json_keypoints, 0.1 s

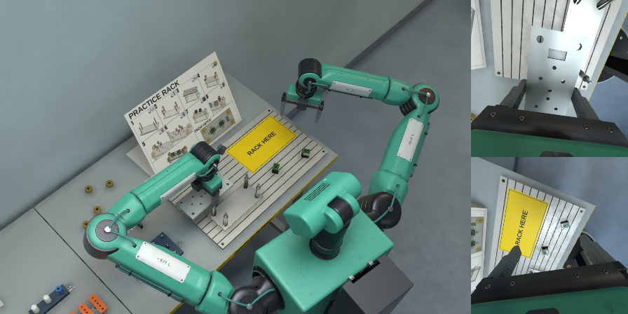R 513 -326 193, 0 0 -100, -76 -65 -1, 110. L 470 99 127, -1 0 -100, -98 -17 1, 80. Base. Camera -268 593 1616, 44 -36 -82, -59 -81 4
{"right": {"points": [512.6, -326.8, 313.4, 562.8, -284.3, 193.8, 463.5, -368.2, 193.0]}, "left": {"points": [470.2, 98.4, 247.4, 420.3, 89.9, 127.6, 518.8, 107.3, 127.1]}, "base": [0.0, 0.0, 0.000]}

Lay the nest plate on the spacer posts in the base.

{"right": {"points": [512.5, -327.1, 313.4, 562.7, -284.5, 193.8, 463.4, -368.5, 192.9]}, "left": {"points": [450.2, 48.8, 248.8, 405.2, 40.6, 129.1, 493.6, 56.1, 128.4]}, "base": [-0.2, -0.2, 0.000]}
